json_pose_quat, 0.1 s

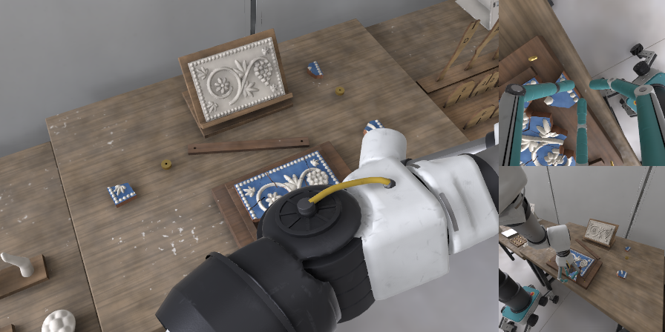R 111 -523 74, 1 0 -100, -22 98 0, 26, tips 0 -20 199, 17 10 199, -17 10 199. Base. Camera -50 -49 997, 40 -37 -84, -68 -74 0
{"arm": {"position": [0.111, -0.523, 0.074], "rotation": [0.003, -0.110, 0.994, 0.000], "gripper": 0.026, "thumb": [0.000, -0.020, 0.199], "index": [0.017, 0.010, 0.199], "middle": [-0.017, 0.010, 0.199]}, "base": [0.000, 0.000, 0.000]}

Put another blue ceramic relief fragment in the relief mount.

{"arm": {"position": [0.107, -0.522, 0.058], "rotation": [0.003, -0.119, 0.993, 0.001], "gripper": 0.029, "thumb": [0.000, -0.021, 0.200], "index": [0.018, 0.010, 0.199]}}
